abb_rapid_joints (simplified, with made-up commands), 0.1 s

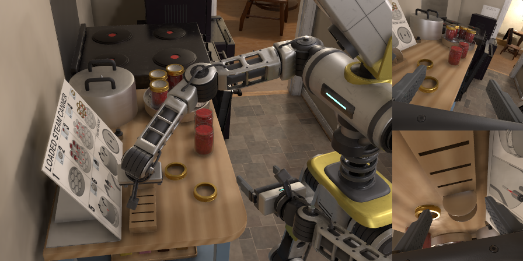R joints 82 12 -104 51 -105 102 -34, 533 -217 78, -16 -55 -82, 96 -27 0, 83. L joints 55 54 -91 130 -43 10 -84, 278 -27 177, 2 -98 -17, -100 -2 -1, 94. Torso joints 485. Base. Camera 721 654 891, -30 -75 -59, -93 37 1
T_ROB_R: MoveAbsJ [82.0,11.8,-104.2,51.2,-105.3,102.0,-33.7], v10, fine, tool0;
T_ROB_R: g_MoveTo 83.0;
T_ROB_L: MoveAbsJ [54.6,54.4,-91.1,130.4,-43.3,10.0,-84.0], v10, fine, tool0;
T_ROB_L: g_MoveTo 93.8;
Set_torso [485.0];
Set_base [0.0,0.0,0.0];

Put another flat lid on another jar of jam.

T_ROB_R: MoveAbsJ [80.3,13.0,-104.9,51.0,-106.2,99.7,-34.1], v150, fine, tool0;
